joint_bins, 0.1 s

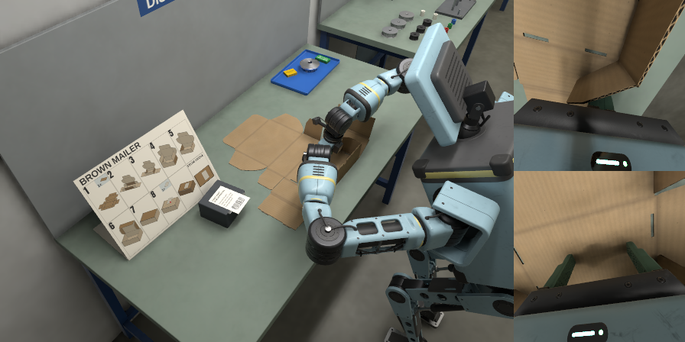R joints 137 3 -108 81 96 -73 78, 556 36 16, 18 0 -98, -2 -100 0, 94. L joints 125 51 -89 113 91 -91 -29, 482 236 23, 0 0 -100, -100 2 0, 0. Torso joints 304. Base. Camera 82 1071 1102, 42 -55 -72, -81 -59 -2

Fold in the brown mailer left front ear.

128 128 128 128 128 128 128 219 125 122 131 121 130 134 127 0 128 128 128 128
